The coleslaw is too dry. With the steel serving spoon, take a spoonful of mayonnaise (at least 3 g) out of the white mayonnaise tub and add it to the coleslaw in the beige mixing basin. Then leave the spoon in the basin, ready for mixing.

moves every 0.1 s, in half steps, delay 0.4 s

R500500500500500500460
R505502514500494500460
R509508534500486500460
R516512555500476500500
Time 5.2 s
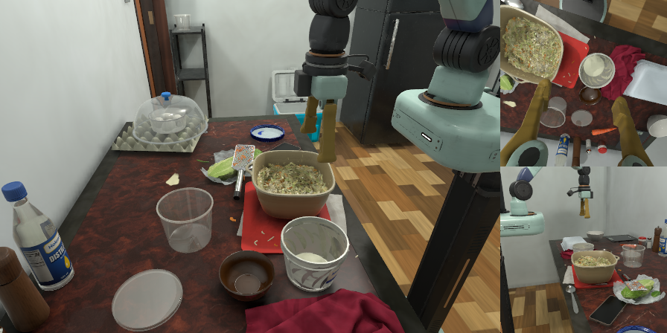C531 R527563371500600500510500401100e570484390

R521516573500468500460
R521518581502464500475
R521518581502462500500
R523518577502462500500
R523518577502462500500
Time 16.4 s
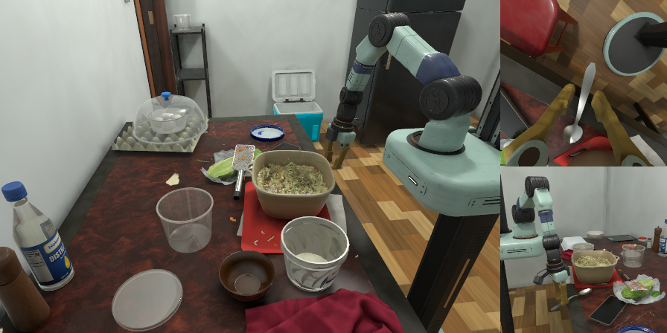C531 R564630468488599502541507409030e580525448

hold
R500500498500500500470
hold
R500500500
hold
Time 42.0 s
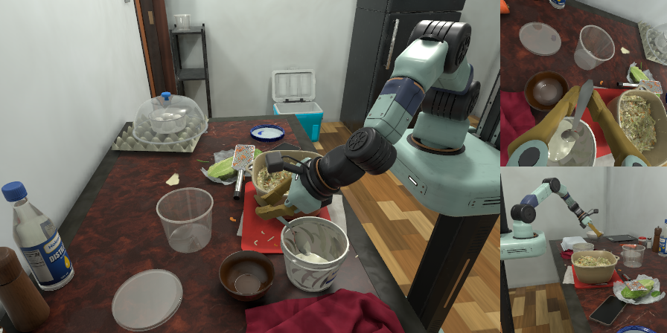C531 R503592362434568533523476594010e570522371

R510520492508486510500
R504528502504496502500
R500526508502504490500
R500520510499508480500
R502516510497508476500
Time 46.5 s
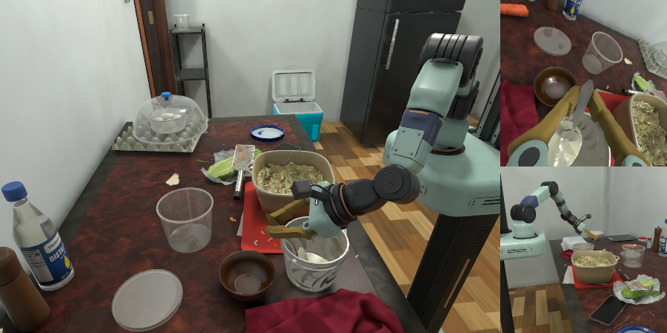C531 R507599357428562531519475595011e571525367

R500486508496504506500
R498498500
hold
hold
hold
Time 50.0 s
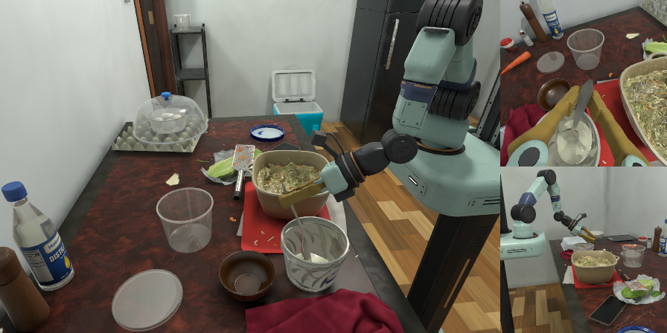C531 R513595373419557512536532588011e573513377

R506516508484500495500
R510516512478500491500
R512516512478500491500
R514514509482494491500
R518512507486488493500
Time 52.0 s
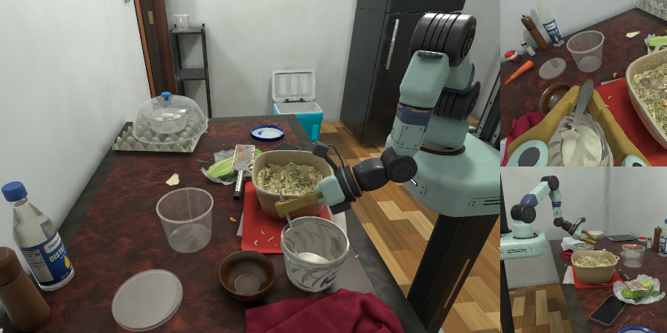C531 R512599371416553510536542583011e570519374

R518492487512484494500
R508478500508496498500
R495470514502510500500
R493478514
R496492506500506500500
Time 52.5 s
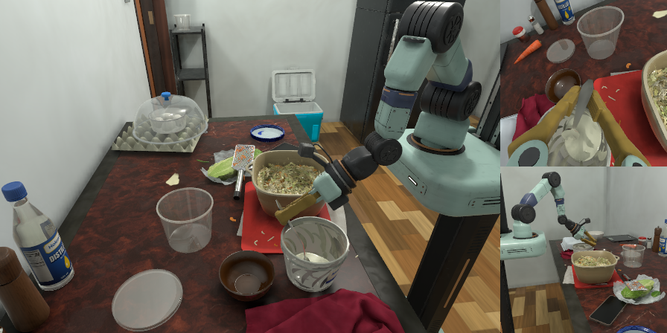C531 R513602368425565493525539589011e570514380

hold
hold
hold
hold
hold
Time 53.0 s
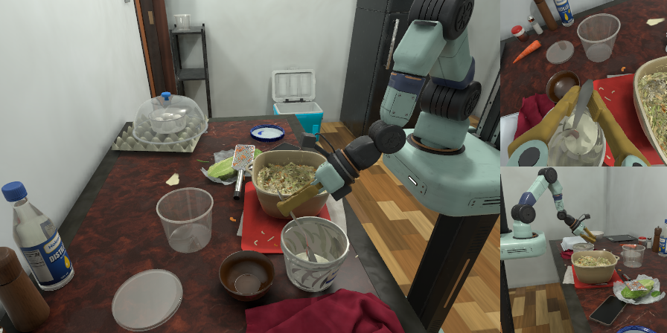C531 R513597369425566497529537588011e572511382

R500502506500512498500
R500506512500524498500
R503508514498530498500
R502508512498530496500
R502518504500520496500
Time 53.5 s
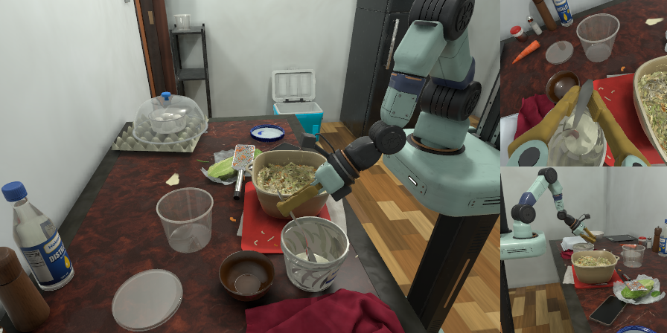C531 R513597369425566498530537588011e572511382

R502524494502506498500
R507514482508492496500
R513500475516482491500
R509500482517480483500
R502506492515480477500
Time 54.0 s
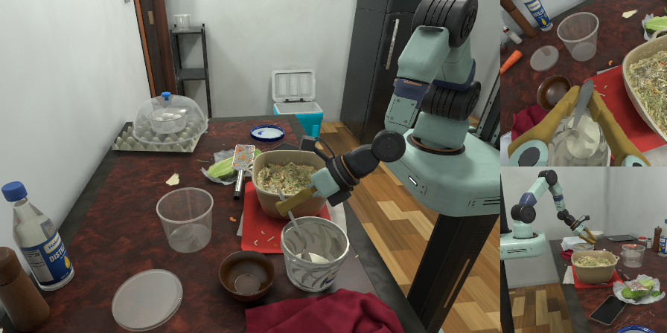C531 R513600372428568514549536579011e572514378

R496506500515484475500
R494504504515488477500
R490502506509490480500
R486504509503492482500
R482504509501492480500
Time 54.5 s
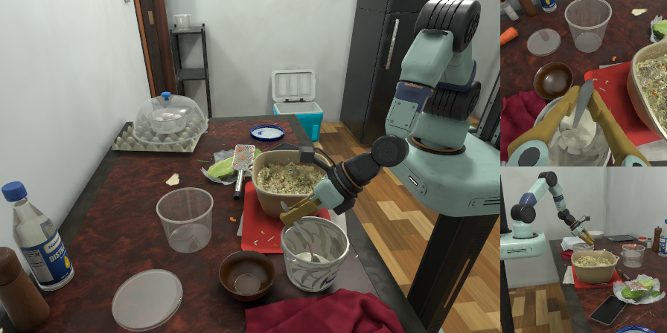C531 R515602367434574513542521589011e572514377

R482502509499492480500
R484500511493500480500
R487498515489510480500
R491498516489514478500
R493500516489514478500
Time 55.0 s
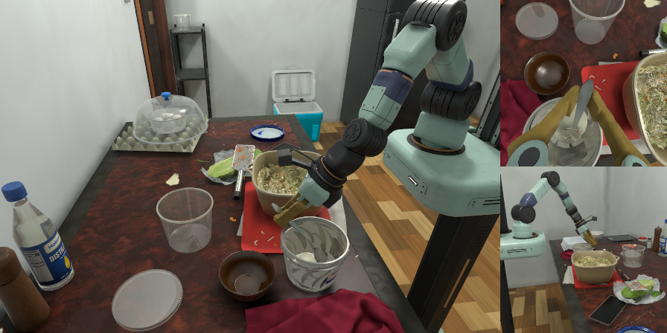C531 R512603369449585513536507593011e569515381

R490504512489514476500
R488504510489514472500
R490506506489512468500
R492506504487510470500
R496504502491506482500
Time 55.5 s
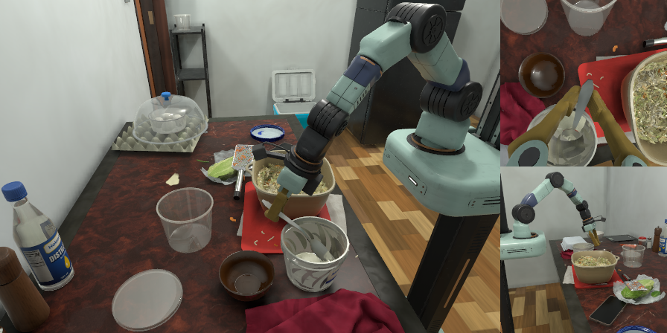C531 R508603373469595508546508589011e562517386

hold
hold
hold
hold
hold
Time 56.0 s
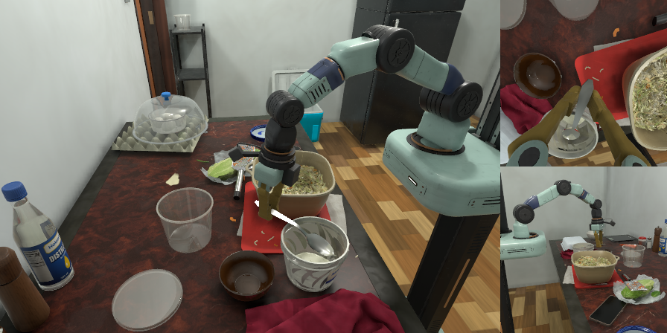C531 R506605375491600501554504584011e556525389

hold
R500502500
hold
hold
hold
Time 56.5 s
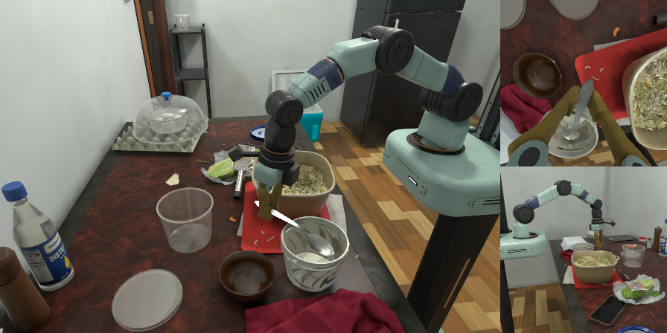C531 R506605375491600501554504584011e556525389

R494486496510494510500
R488474490521488521500
R487470486525486527500
R489472484523484527500
R493474484523484525500
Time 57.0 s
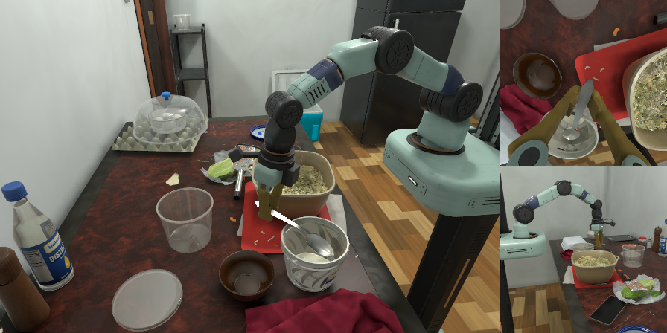C531 R506605375490600501555504584011e556525389

R495476484525486525500
R499480482525486527500
R501482478523484527500
R501486474521480521500
R501492472517476515500
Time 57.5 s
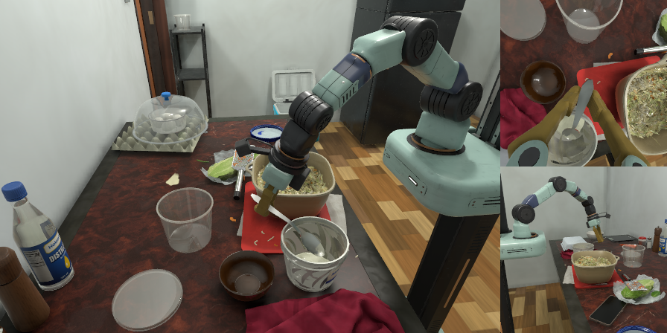C531 R503598371468593519543497590011e562520382

R501496474514474511500
R503498474514474511500
R505500472514476511500
R507502474517476513500
R509502474517474513500
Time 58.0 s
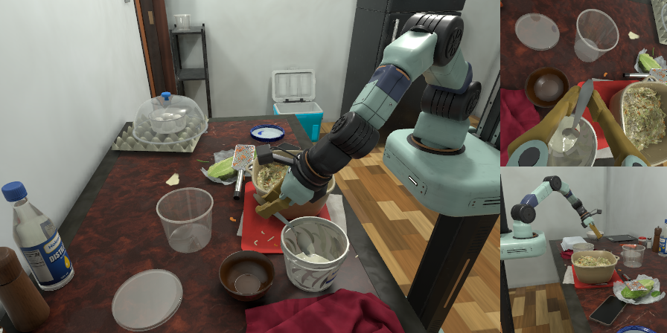C531 R503594365445579529529486595011e568519376

R511502474514474511500
R513504475514476511500
R513508479514476511500
R508518492
R502528502502494502500
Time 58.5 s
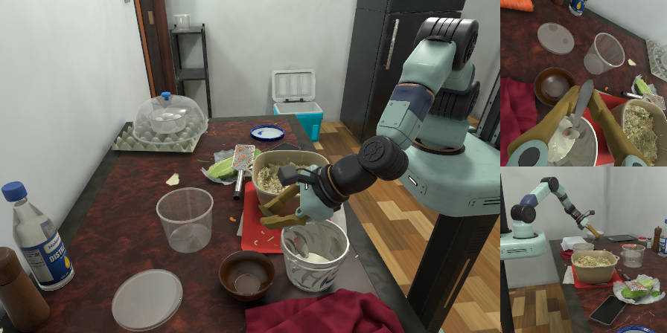C531 R505594357429566524507472596011e572520370

R500520506
hold
hold
hold
R500500500
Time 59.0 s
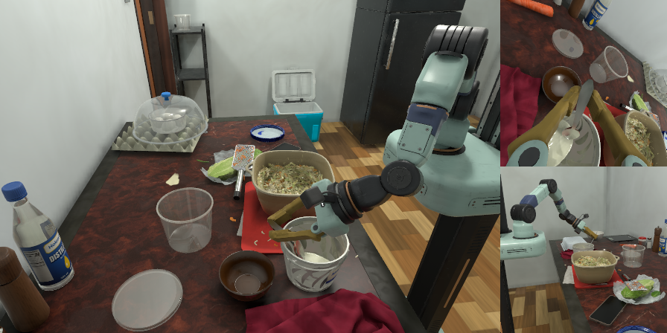C531 R507598354422559519496464593011e572523368

hold
hold
hold
R500502500
R500504500
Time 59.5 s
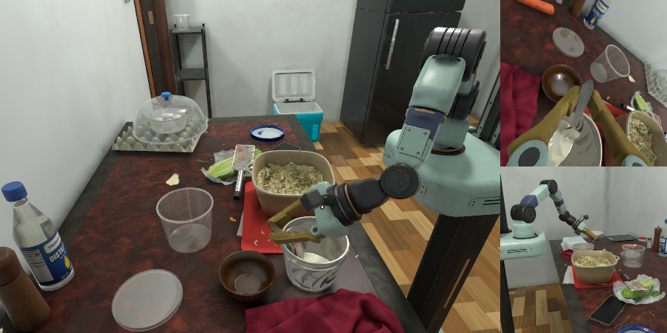C531 R507599354422560519496465593011e572523368

hold
hold
hold
hold
hold
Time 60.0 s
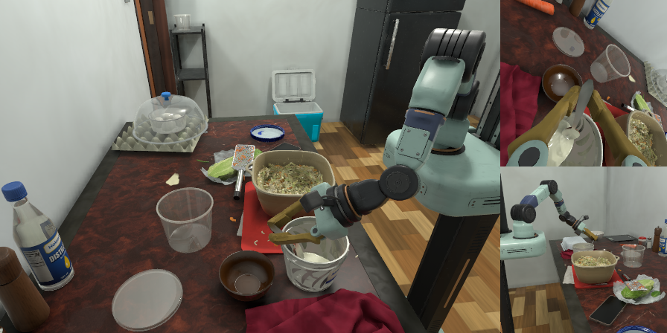C531 R507599354422559519496465593011e572524367

hold
hold
R500502500
hold
hold
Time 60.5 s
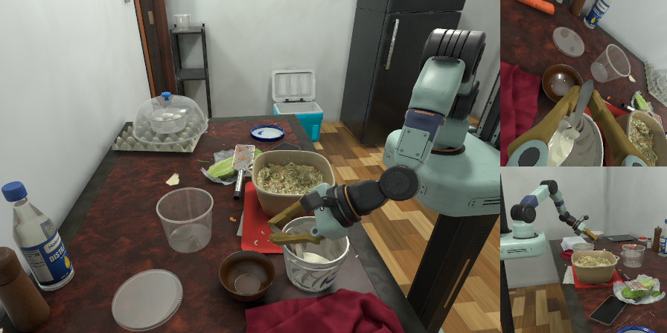C531 R507599354422560519496465593011e572524367

hold
hold
R500500502
hold
hold
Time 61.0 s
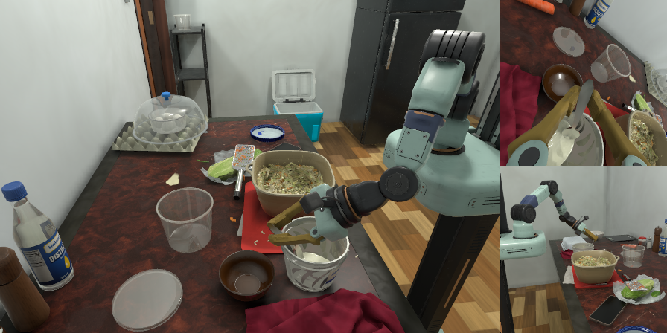C531 R507599354422559519496465593011e572524367

R500500500
hold
hold
hold
hold
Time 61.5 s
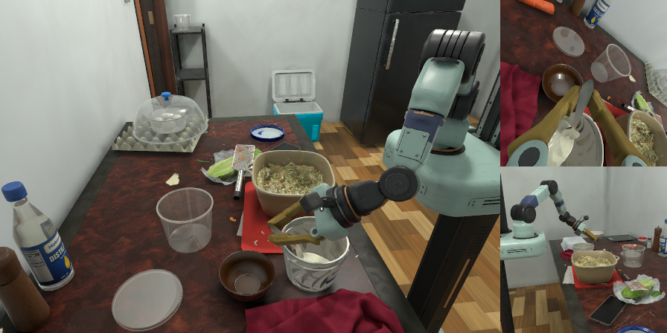C531 R507599354422560519496465593011e572524367

R500502500
hold
hold
hold
hold
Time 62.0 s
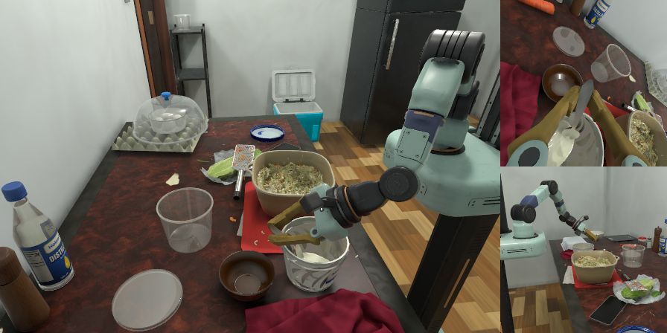C531 R507600354422559519496465593011e572524367

hold
R502498504
R504498506498498500500
R504502506498500496500
R502508508498504488500
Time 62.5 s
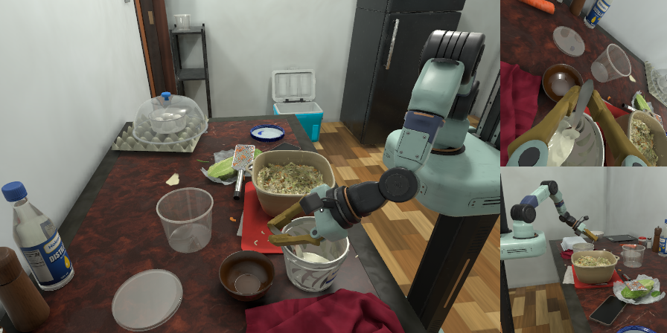C531 R507600354422560519496465593011e572524367

R502510508499506482500
R504512506497508482500
R512506506494508488500
R518500509490508494500
R520500505488508496500
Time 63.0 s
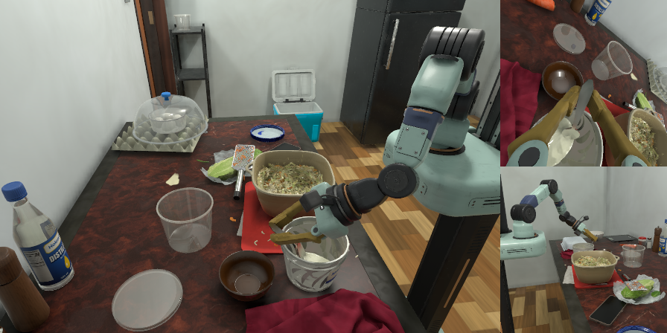C531 R508600355424563519495466594011e572523368

R516498499490506496500
R504482494494502502500
R492464494496498512500
R486464499497496520500
R486476501497494526500
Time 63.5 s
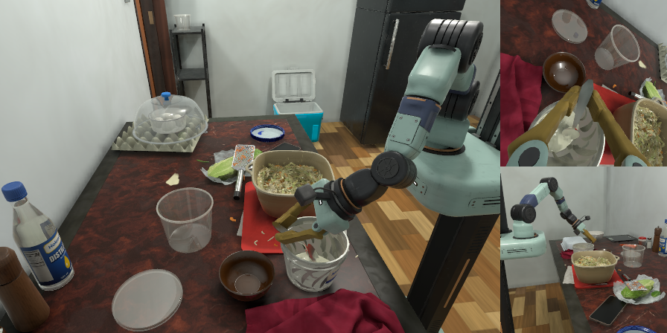C531 R511602357432571519499473596011e572520370

R486484499495494528500
R488488498495494528500
R490500500497494522500
R494512500499496514500
R496516496504498500500
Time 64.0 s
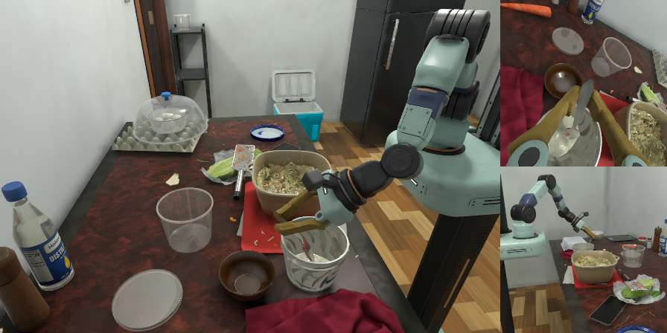C531 R510595356424563515500477597011e574518371

R498516492512500488500
R500514492513500481500
R502514490513500481500
R506514490511504482500
R512514488509510484500
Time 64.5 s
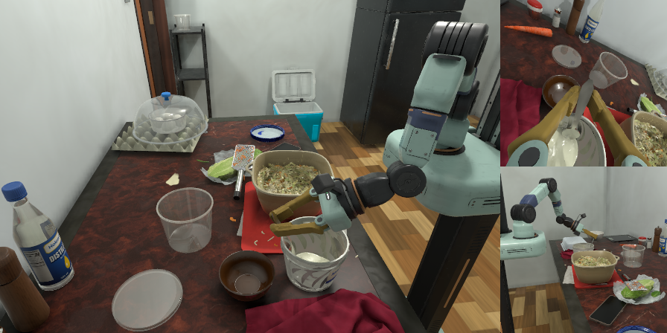C531 R507596355415551511499477597011e573522368

R516514487509512484500
R514510489509512486500
R504488498500506496500
R494466504490502510500
R491462514483502521500
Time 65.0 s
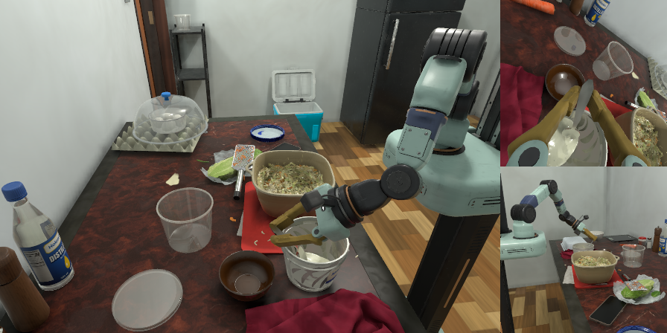C531 R509600352425563521499467594011e573525366

R491472520481502525500
R493480522479502527500
R493486520479502527500
R493500516483502521500
R494514512488500512500
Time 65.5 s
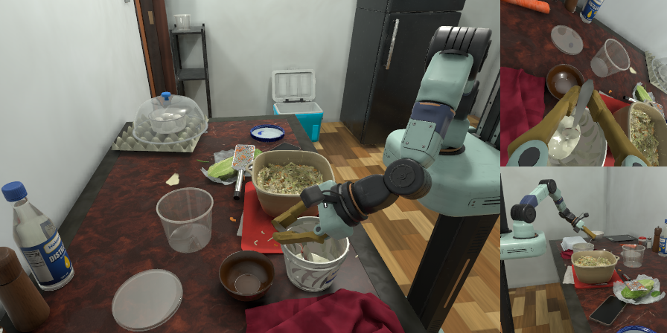C531 R509596353424562522504471596011e574522367

R498516504496500500500
R500514498504502488500
R500512494507502480500
R500514494507500480500
R502516492505500478500
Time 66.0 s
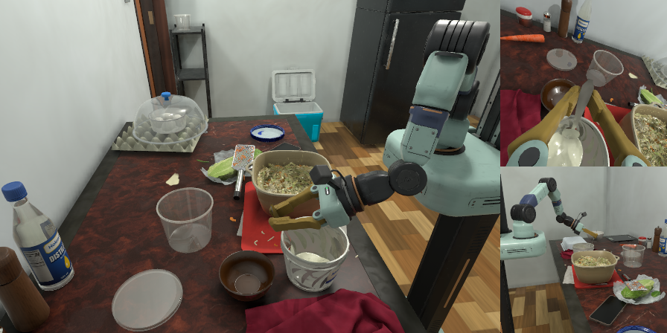C531 R507594357413548514509488599012e573521369

R506518490507502476500
R508520490507504474500
R508516492505504478500
R500486504494508496500
R495458518484512513500
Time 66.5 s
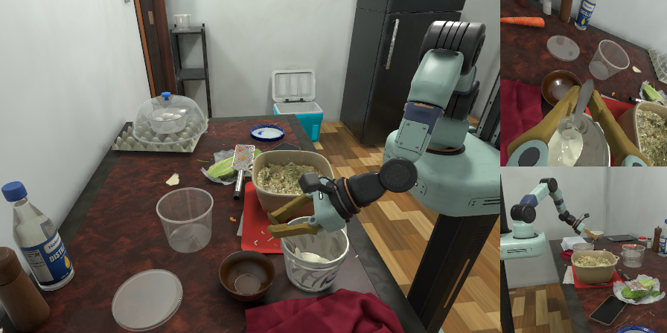C531 R507598356424562518508481598012e572522369

R497464518488510512500
R498486508496504506500
hold
hold
hold
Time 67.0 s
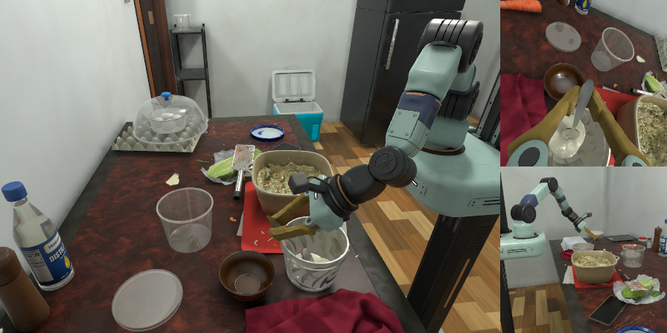C531 R508596356430568520512483598011e572519371

hold
hold
R503494514492508506500
R505490526485516515500
R507488532483520519500
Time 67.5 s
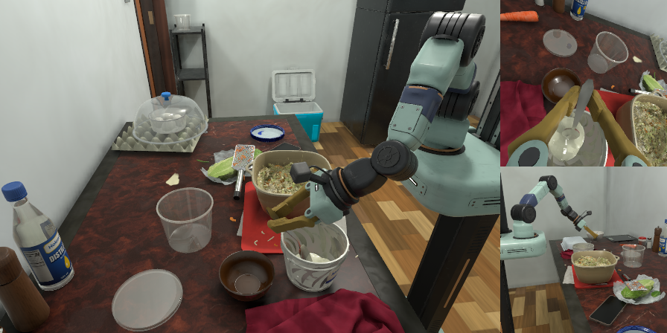C531 R507595357428566520514485598011e573518371

R507490532483520519500
R509492530483520517500
R511494530483520517500
R511498528483520519500
R513500528483520519500
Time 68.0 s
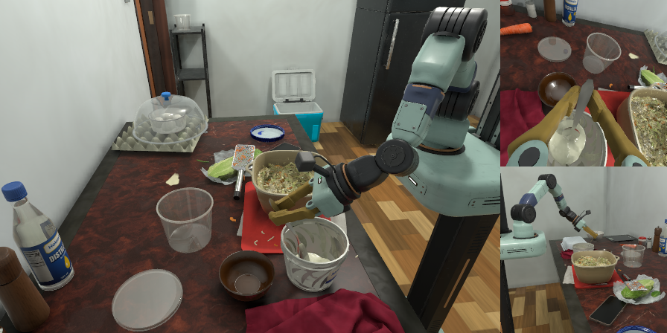C531 R508593361424562521524496597011e574517373

R515500527481520517500
R515504525481520517500
R513518524483518517500
R511530520487516515500
R506522512490510508500
